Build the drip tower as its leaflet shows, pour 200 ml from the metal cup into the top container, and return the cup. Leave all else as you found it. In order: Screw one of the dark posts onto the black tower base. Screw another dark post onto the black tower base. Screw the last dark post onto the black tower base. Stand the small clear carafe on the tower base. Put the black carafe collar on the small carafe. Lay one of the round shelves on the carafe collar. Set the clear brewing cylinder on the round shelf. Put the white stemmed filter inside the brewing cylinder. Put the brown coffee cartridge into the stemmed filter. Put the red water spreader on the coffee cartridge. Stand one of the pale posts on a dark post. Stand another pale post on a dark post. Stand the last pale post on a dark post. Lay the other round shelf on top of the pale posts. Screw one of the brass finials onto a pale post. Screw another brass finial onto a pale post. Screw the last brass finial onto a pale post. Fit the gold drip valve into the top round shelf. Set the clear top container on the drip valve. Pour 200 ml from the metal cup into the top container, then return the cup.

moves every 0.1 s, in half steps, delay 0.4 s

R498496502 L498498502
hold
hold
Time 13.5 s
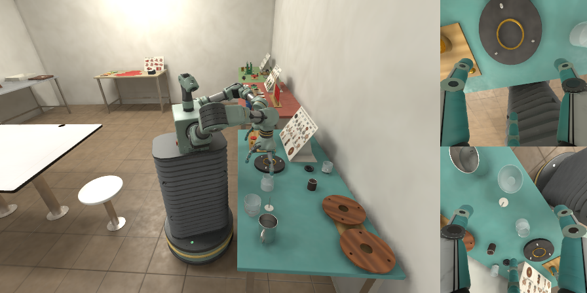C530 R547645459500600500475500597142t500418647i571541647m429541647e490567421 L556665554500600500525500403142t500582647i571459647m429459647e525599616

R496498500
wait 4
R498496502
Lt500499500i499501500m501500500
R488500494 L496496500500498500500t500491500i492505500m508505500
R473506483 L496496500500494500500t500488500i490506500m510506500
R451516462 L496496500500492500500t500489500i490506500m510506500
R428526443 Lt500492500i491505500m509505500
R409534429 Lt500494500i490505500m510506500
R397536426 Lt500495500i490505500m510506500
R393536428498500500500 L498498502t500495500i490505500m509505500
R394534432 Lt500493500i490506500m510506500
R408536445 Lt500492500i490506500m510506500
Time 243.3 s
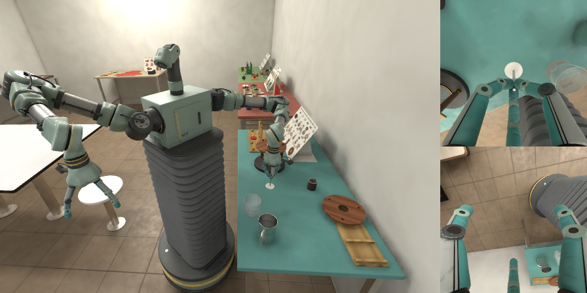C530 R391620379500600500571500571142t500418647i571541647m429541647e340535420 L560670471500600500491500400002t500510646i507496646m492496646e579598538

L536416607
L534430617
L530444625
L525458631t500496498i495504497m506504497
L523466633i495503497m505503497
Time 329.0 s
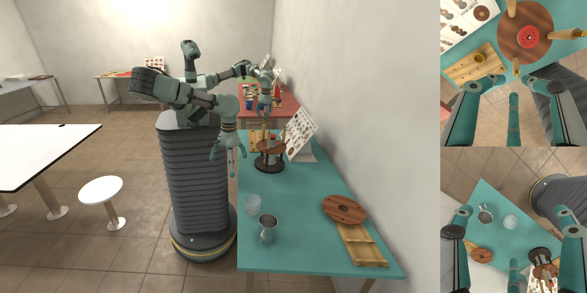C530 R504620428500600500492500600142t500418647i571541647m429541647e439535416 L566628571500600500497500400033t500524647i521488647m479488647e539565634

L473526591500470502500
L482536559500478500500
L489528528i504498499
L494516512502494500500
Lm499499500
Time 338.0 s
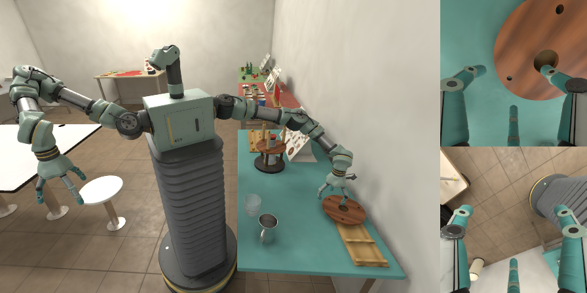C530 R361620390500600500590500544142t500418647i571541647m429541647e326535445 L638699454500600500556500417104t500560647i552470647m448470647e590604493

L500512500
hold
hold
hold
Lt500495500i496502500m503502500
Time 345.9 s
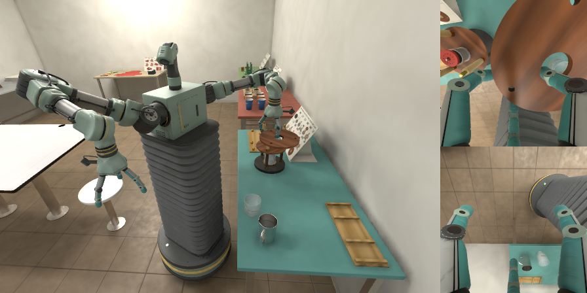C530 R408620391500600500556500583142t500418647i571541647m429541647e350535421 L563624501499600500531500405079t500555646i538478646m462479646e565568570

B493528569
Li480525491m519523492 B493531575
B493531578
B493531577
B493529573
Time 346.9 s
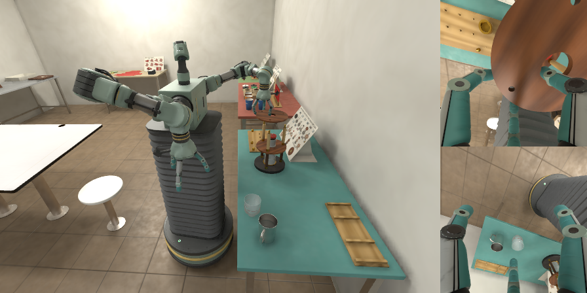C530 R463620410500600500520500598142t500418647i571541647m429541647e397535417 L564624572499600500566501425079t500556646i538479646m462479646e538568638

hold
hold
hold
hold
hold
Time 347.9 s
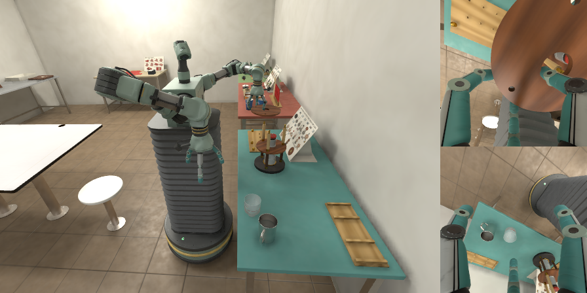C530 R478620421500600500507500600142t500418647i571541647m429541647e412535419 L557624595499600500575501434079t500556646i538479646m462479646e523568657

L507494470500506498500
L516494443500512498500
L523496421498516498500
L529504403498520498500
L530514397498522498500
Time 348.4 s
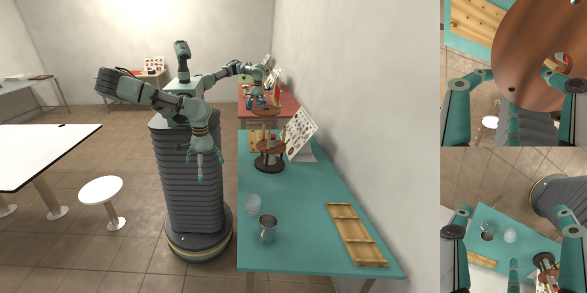C530 R478620421500600500507500600142t500418647i571541647m429541647e412535419 L558624594500600500575500433079t500556646i538479646m462479646e523568656

L529526401500522498500
L525534413500520498500
L516538437500516498500
L509534464498510498500
L504522486498506498500
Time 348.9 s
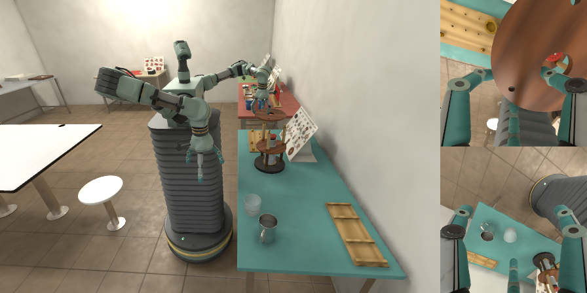C530 R478620421500600500507500600142t500418647i571541647m429541647e412535419 L563625577500600500566500424079t500556646i538479646m462479646e534567643

L500510496
hold
hold
hold
hold
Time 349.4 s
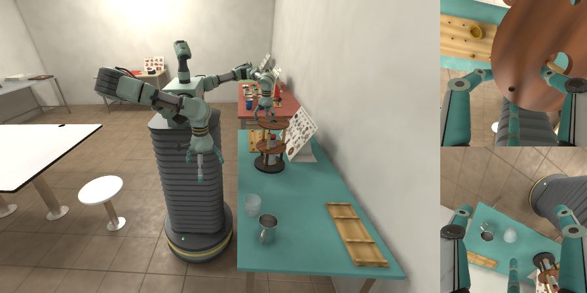C530 R478620421500600500507500600142t500418647i571541647m429541647e412535419 L567632566500600501558500419079t500556646i538479646m462479646e540571631

L498500504498502498500
L500506506498504498500
L500510506496506498500
L500510506
L500508504498506498500
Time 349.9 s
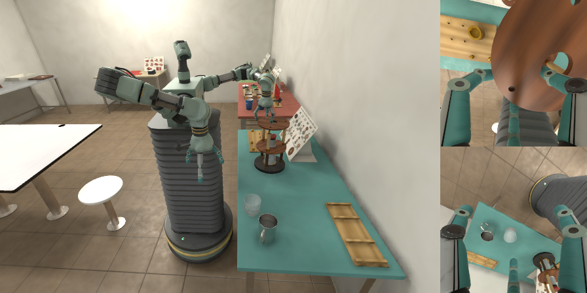C530 R478620421500600500507500600142t500418647i571541647m429541647e412535419 L567632565501600500558500418079t500556646i538479646m462479646e541572631

L500508504498504498500
L500508502
L498508502
L498506502
L498508504
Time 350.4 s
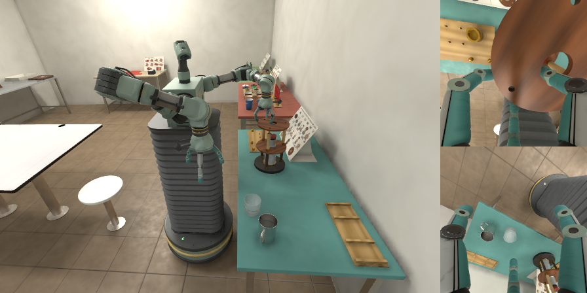C530 R478620421500600500507500600142t500418647i571541647m429541647e412535419 L567635566501600499555499416079t500556646i538479646m462479646e540573632

L498510504
L498512502
L498512502
L498512502
L498510502
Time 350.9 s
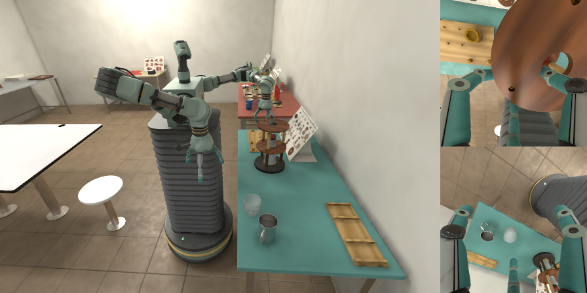C530 R478620421500600500507500600142t500418647i571541647m429541647e412535419 L567637566501600499554498416079t500556646i538479646m462479646e540575632

L498508502
L496508502
L496508502
hold
L498504502
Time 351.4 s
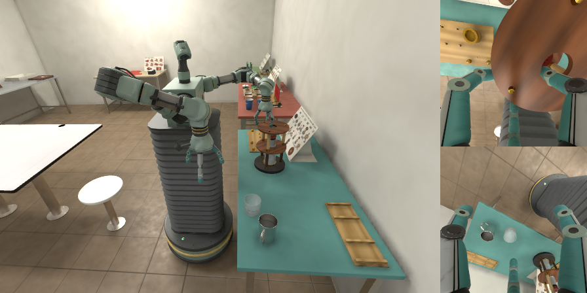C530 R478620421500600500507500600142t500418647i571541647m429541647e412535419 L568640566501600499554498416079t500556646i538479646m462479646e541577632

hold
hold
hold
L498496502
hold
hold
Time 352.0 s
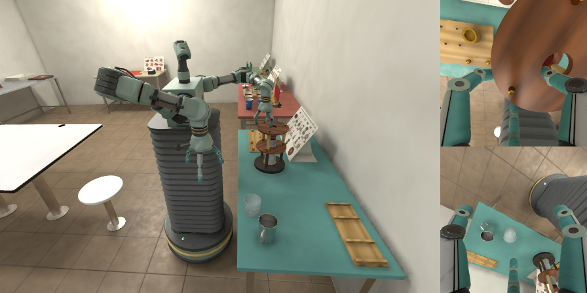C530 R478620421500600500507500600142t500418647i571541647m429541647e412535419 L567641566502600499554498416079t500556646i538479646m462479646e541577632

L498498502
L498496502
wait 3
L498498502500500500500t500470495i478519492m519519493
Lt500486499i491509498m508509498
Lt500501500i501500500m499500500
Lt500502500i502500500m498499500
Lt500503500i503499500m498499500
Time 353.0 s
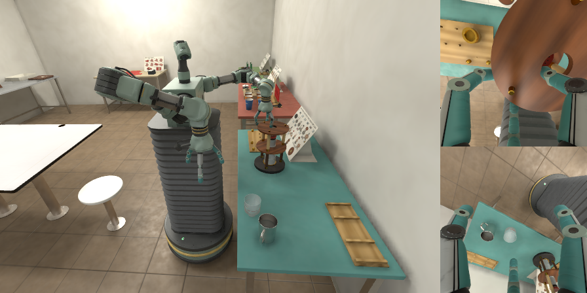C530 R478620421500600500507500600142t500418647i571541647m429541647e412535419 L568641566501600499554498416079t500556646i538479646m462479646e541577632

Lt500503500i503499500m497499500
Lt500508500i513493500m487493500
Lt500505500
Lt500501500i509494500m491494500
Lt500495500m497497500
Li500499500
hold
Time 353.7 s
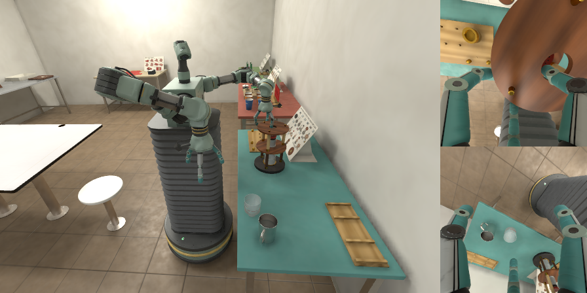C530 R478620421500600500507500600142t500418647i571541647m429541647e412535419 L568641566501600499554498416091t500562646i543476646m457476646e541577632

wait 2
L498484502
L496470504
L493450514500504500500
L485438529500508500500
L474438559500512500500
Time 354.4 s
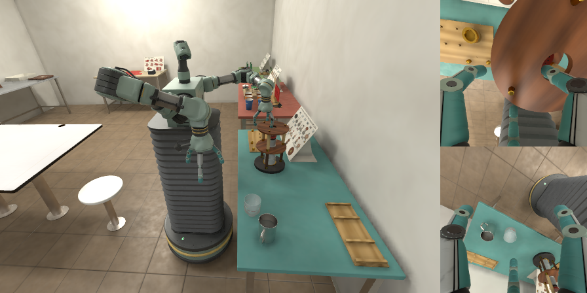C530 R478620421500600500507500600142t500418647i571541647m429541647e412535419 L568641566501600499554498416103t500560646i552470646m448470646e541577632

L463450587500516500500t500496500i496502500m504503500
L456480608500518502500t500488500i489506500m511506500
L456512614500518502500i489506500m511506500
L462550605500518502500t500491500i489506500m511506500
L471578589500520500500t500496500i489506500m511506500
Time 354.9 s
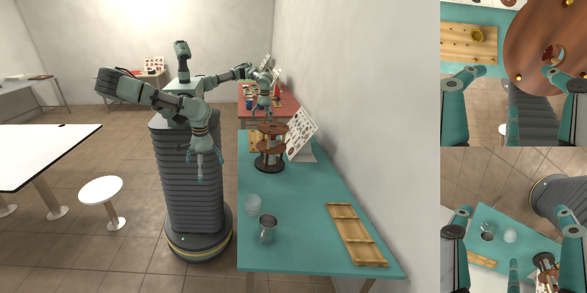C530 R478620421500600500507500600142t500418647i571541647m429541647e412535419 L565631572501600499550498414103t500560646i552470646m448470646e538571636

L482604565502520500500t500496500i490506500m510506500
L490618544502520500500t500489500i490506500m510506500
L493628526502520502500t500488500i490506500m510506500
L495630518500520500500t500488500i490506500m510506500
L494632512500518500500t500488500i496502500m504502500
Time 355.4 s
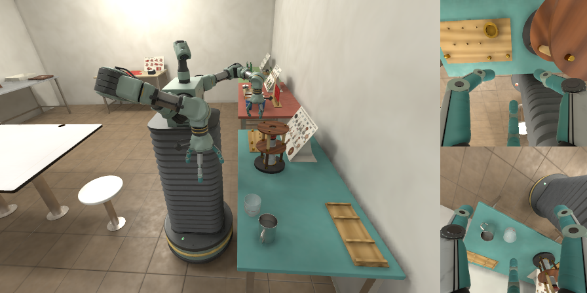C530 R478620422500600500507500600142t500418647i571541647m429541647e412535419 L558636591501600498540498408075t500547646i538478646m461478646e526573655

L496632508500518500500t500490500i496502500m504502500
L496632506500520500500t500495500i497502500m503502500
L498632504500520500500i497502499m503502499
L496628502500520498500t500492497i488507496m512507496
L498618500500518498500t500497499i497502499m503502499
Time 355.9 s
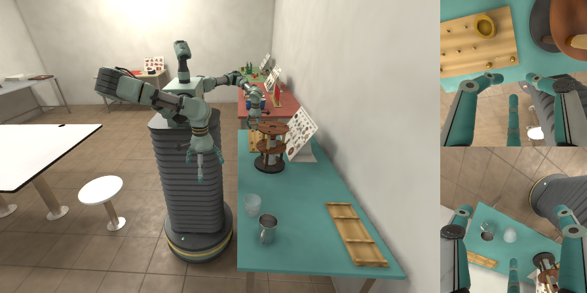C530 R478620421500600500507500600142t500418647i571541647m429541647e412535419 L556662598500600499526500403044t500532646i525486647m475486646e524587658

L498598502500514498500t500492498i491505497m508505497
L498572502t500503502i505497502m495497502
L498542502500504498500
hold
hold
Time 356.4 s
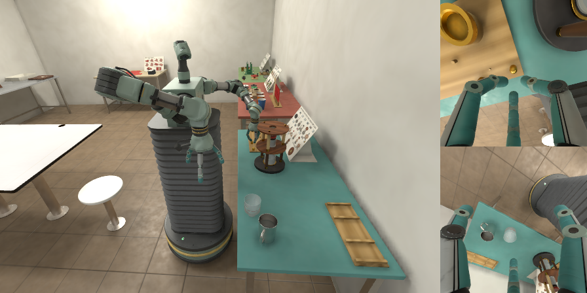C530 R478620422500600500507500600142t500418647i571541647m429541647e412535419 L556692598499600500511500401025t500522645i517490644m483490644e525602654

hold
hold
L500508502
L502518502
L502528500
L500528500
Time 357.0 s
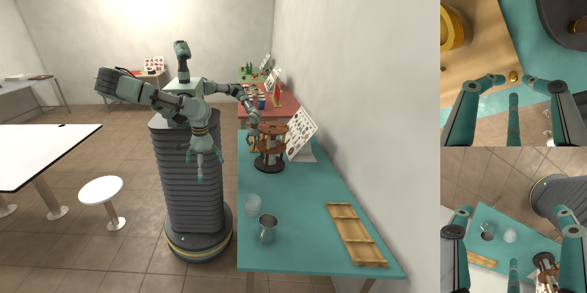C530 R478620421500600500507500600142t500418647i571541647m429541647e412535419 L556700598500600500508500400034t500525647i521488646m478488646e525608652

L498524500
L498520502
hold
hold
L498500500
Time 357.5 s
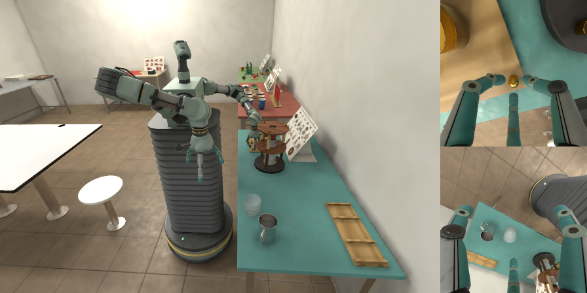C530 R478620421500600500507500600142t500418647i571541647m429541647e412535419 L557705598500600500508500400034t500525647i522488646m478487646e525610651

Lt500495500i497502500m503502500
Lt500489500i491505500m509506500
Lt500494498i493504498m507504498
Lt500497500i498501500m501501500
Lt500497500i496502500m504502500
Lt500490496i490506495m510506495
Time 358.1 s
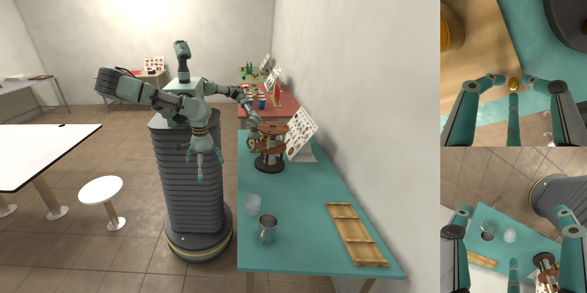C530 R478620422500600500507500600142t500418647i571541647m429541647e412535419 L557707598500600500508500400033t500524647i521488646m479488646e525612650

Lt500482491i479512487m522512487
Lt500478486i473515480m527515480
Lt500480488i476514482m525514482
Li476514483
Li475515482m525515482
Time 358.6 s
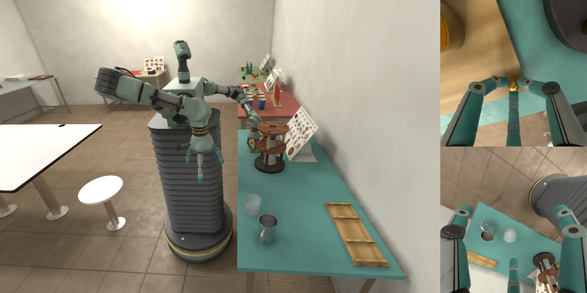C530 R478620421500600500507500600142t500418647i571541647m429541647e412535419 L557707598500600500508500400017t500516647i514492646m486492646e525612650

Lt500480488m526515481
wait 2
L498480502
L498458502
L500428500
L498406498
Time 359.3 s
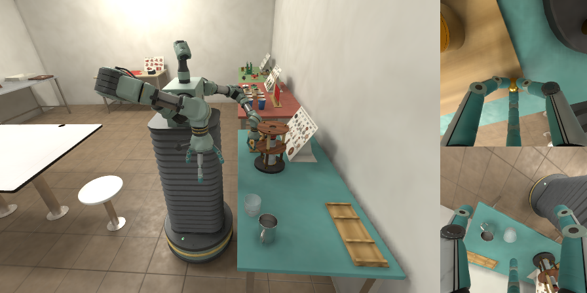C530 R478620421500600500507500600142t500418647i571541647m429541647e412535419 L557707598500600500508500400013t500514645i513493645m487493645e525612650

L498386496
L496372494
L496366490
L495364484
L495366478
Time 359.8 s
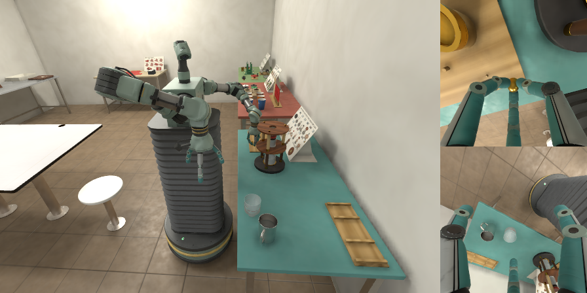C530 R478620422500600500507500600142t500418647i571541647m429541647e412535419 L557698598500600500508500400013t500514645i513493645m487493645e525606652

L495366470
L493370462e517424481
L492374452
L492378440
L493384428
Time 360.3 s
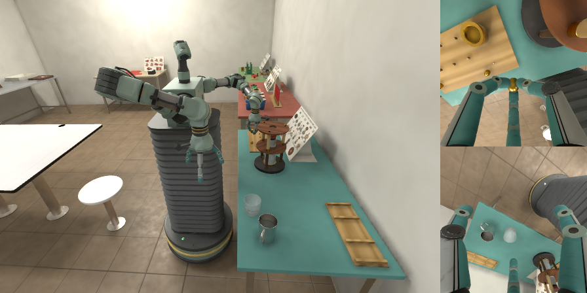C530 R478620422500600500507500600142t500418647i571541647m429541647e412535419 L556671596500600500508500400013t500514645i513493645m487493645e525591656

L495392418
L501398412
L509404406
L517410401
L524424393
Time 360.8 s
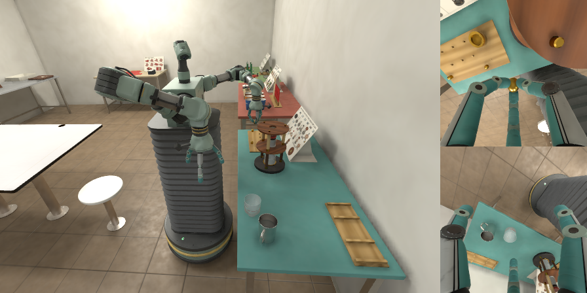C530 R478620422500600500507500600142t500418647i571541647m429541647e412535419 L555642583500600500508500400013t500514645i513493645m487493645e530576650

L530442387
L536466381
L538490381
L538514385
L534534395
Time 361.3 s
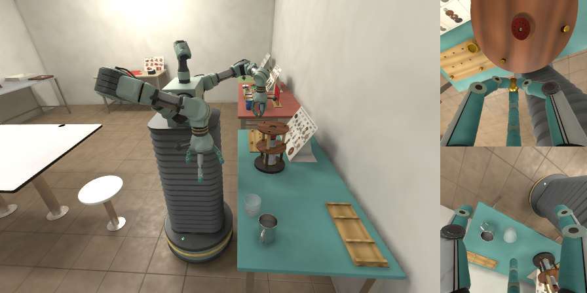C530 R478620421500600500507500600142t500418647i571541647m429541647e412535419 L558625565500600500508500400013t500514645i513493645m487493645e538564632

L527542421
L516542449
L507526478
hold
hold
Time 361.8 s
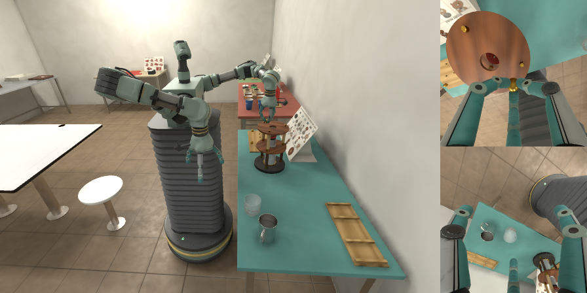C530 R478620421500600500507500600142t500418647i571541647m429541647e412535419 L567625538499600500508501400013t500514645i513493645m487493645e545563607

L498498502
hold
hold
L498500502
L498504502
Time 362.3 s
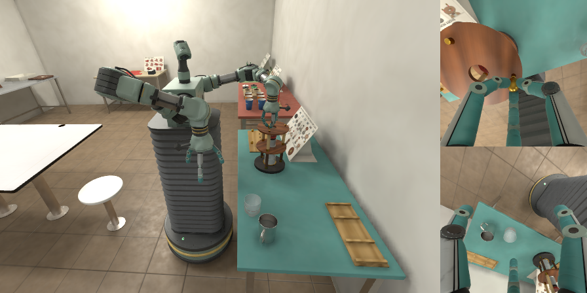C530 R478620422500600500507500600142t500418647i571541647m429541647e412535419 L568630533500600500508500400013t500514645i513493645m487493645e547567600

L498510502
L498512502
L498512502t500481489m527515480
L498510502
L498508502
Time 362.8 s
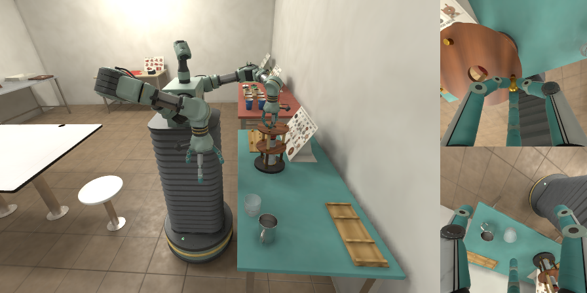C530 R478620421500600500507500600142t500418647i571541647m429541647e412535419 L569630533500600500508500400013t500514645i513493645m487493645e547567600

L498508502
L498508502
L498510502
L498510502
L498512502
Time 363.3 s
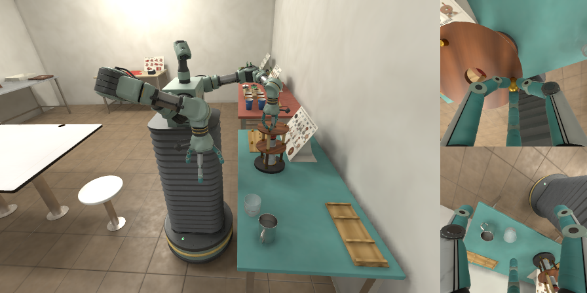C530 R478620421500600500507500600142t500418647i571541647m429541647e412535419 L569633533500600500508500400013t500514645i513493645m487493645e547569600

L498512502
L498512502
L498514504
L498516504
L498516504
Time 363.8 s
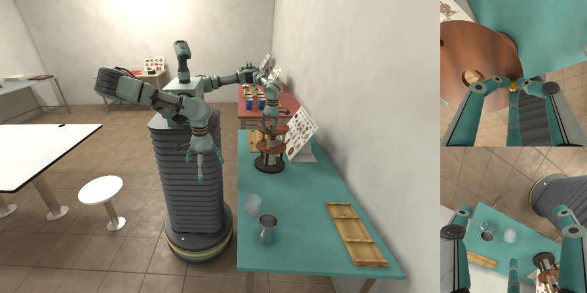C530 R478620421500600500507500600142t500418647i571541647m429541647e412535419 L569635533500600500508500400013t500514645i513493645m487493645e548570600

hold
hold
hold
L498500502
L498490502
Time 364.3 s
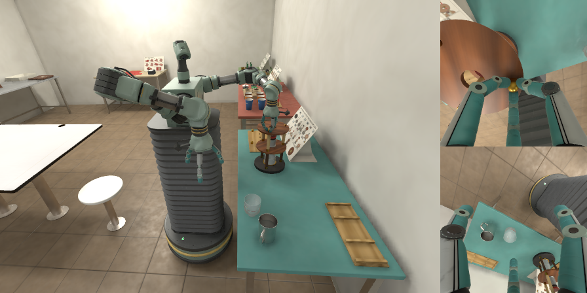C530 R478620421500600500507500600142t500418647i571541647m429541647e412535419 L569636533500600500508500400013t500514645i513493645m487492645e548571600

L498488502
L498488502
hold
hold
hold
Li474513481m526516480
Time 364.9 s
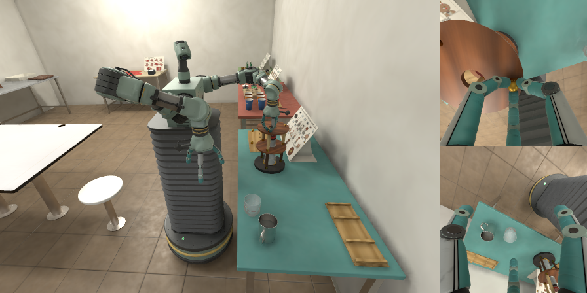C530 R478620421500600500507500600142t500418647i571541647m429541647e412535419 L569636533500600500508500400013t500514645i513493645m487493645e548571600

hold
hold
hold
hold
L498500502t500490495i486508492m514509491
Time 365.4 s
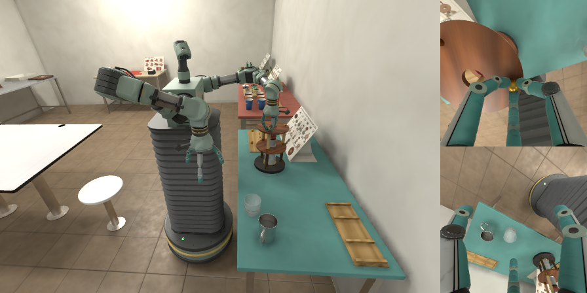C530 R478620421500600500507500600142t500418647i571541647m429541647e412535419 L569635533500600500508500400013t500514645i513493645m487493645e548570600

L498504502t500501500i499500500m501500500
L498506502t500501500i501499500m499499500
Lt500502500i502499500m498498500
Lt500503499i503498499m498498499
Lt500507500i505497500m495497500
Lt500507501i506496501m494496501
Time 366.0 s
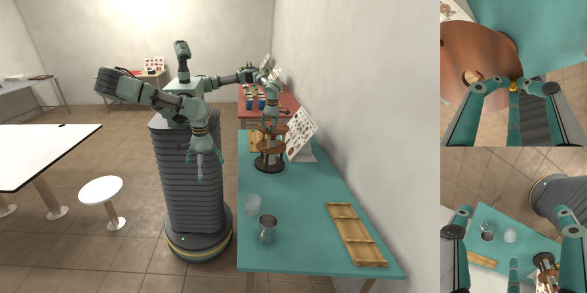C530 R478620421500600500507500600142t500418647i571541647m429541647e412535419 L569636533500600500508500400016t500516646i514492646m486492645e548570600

Li505497501
Lt500503501m497499501
Li502499501
hold
hold
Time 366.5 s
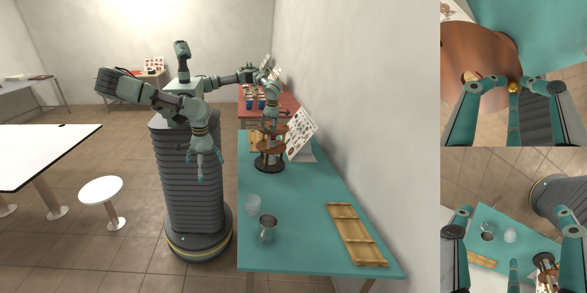C530 R478620421500600500507500600142t500418647i571541647m429541647e412535419 L569636533500600500508500400027t500522645i518489645m481489645e548571600

L496496504
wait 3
L498480502t500501500m500499500
L498464504
L496450510500502500500
L493448524500504500500
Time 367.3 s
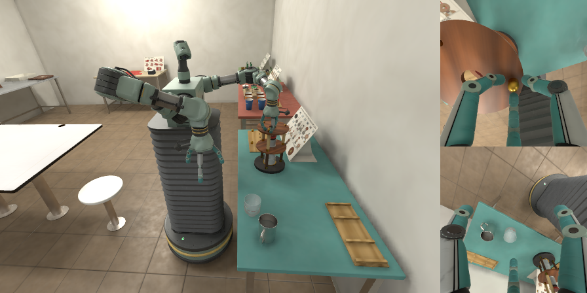C530 R478620421500600500507500600142t500418647i571541647m429541647e412535419 L569636533500600500508500400034t500524646i522487647m478488646e548571600

L486452555500508500500
L481460587500512500500
L476472613500514500500
L472484627500514502500
L471496633500514502500
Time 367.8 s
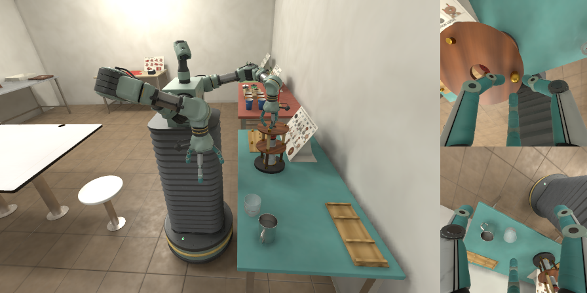C530 R478620421500600500507500600142t500418647i571541647m429541647e412535419 L568629535500600500507500400035t500525646i522487647m478487646e547566601

L469508633500516502500
L471526629500516500500e458524614
L472546621500516500500
L478568613500516500500
L482582603500516500500
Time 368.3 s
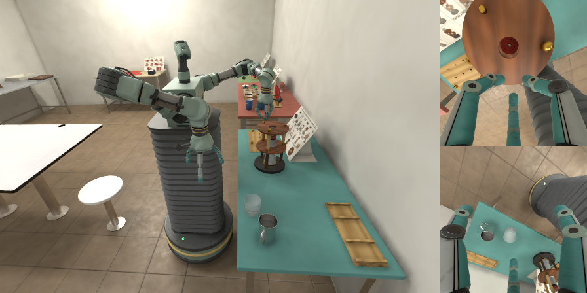C530 R478620422500600500507500600142t500418647i571541647m429541647e412535419 L564624556500600500498500400035t500525646i522487647m478487646e542562623

L485594595500516500500
L489602588502514500500
L491606584502514500500
L493608580500516500500
L493608578500516500500
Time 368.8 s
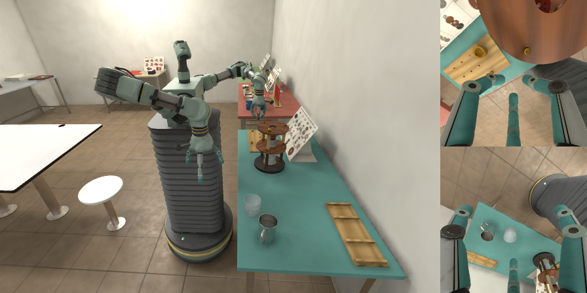C530 R478620421500600500507500600142t500418647i571541647m429541647e412535419 L559637582500600499485499401035t500525646i522487647m478487646e532569646

L495610578500516500500
L497610578500516500500
L497610578500516500500
L499610576500516498500
L497610574500514498500
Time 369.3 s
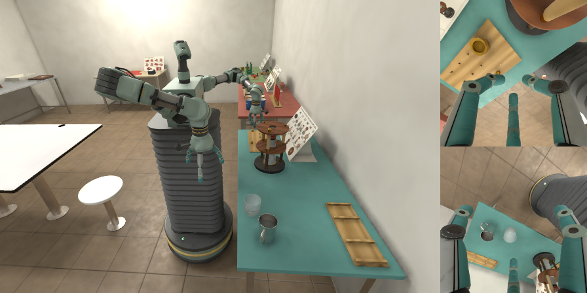C530 R478620421500600500507500600142t500418647i571541647m429541647e412535419 L557659599499600500474500403035t500525646i522487647m478487646e524581658

L498610570500514498500
L498604564500514498500
L498586550500512498500
L497564536500510500500
L499536518
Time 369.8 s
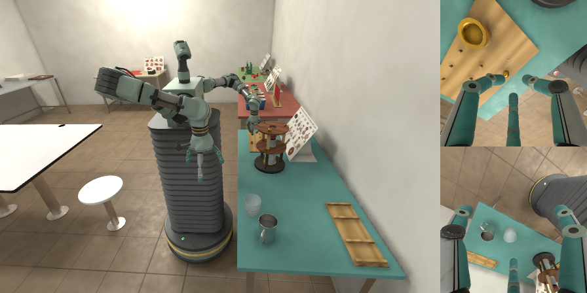C530 R478620422500600500507500600142t500418647i571541647m429541647e412535419 L557681614499600500464500407035t500525646i522487647m478487646e517592664

L498516508
hold
hold
hold
hold
